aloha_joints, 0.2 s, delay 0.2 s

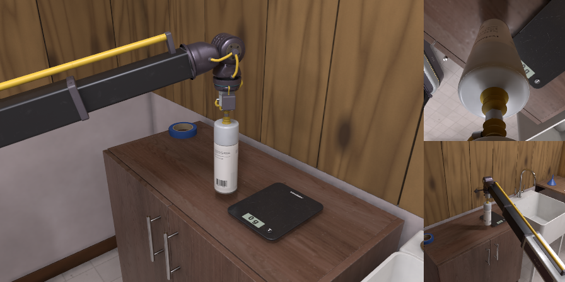R joints 74 102 235 226 0 -102 -74, 302 -885 1098, 0 0 -100, 0 -100 0, 0. Torso joints 593. Camera -549 -760 1461, 90 -9 -43, -11 -99 -1
[1.294, 1.783, 0.235, 0.226, 0.000, -1.784, -1.293, 0.00, 0.593]

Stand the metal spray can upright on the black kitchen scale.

[1.325, 1.788, 0.252, 0.242, -0.001, -1.789, -1.324, 0.00, 0.593]
